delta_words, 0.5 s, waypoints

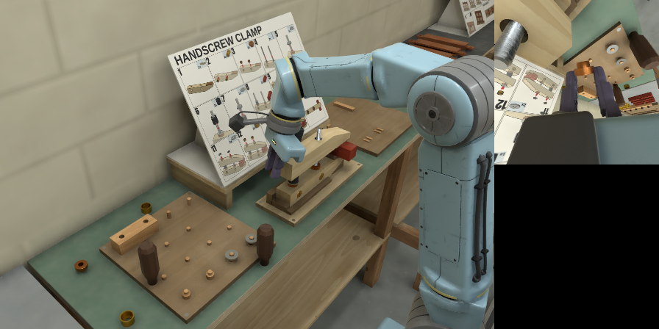R 52 527 756, -21 97 -8, 32 -1 -95, 21. Base. Camera 665, 0 57 82, 100 0 0

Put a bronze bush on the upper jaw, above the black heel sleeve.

R right 39 up 73 away 27 tipnear 12 tipleft 36 close 21 B500500500
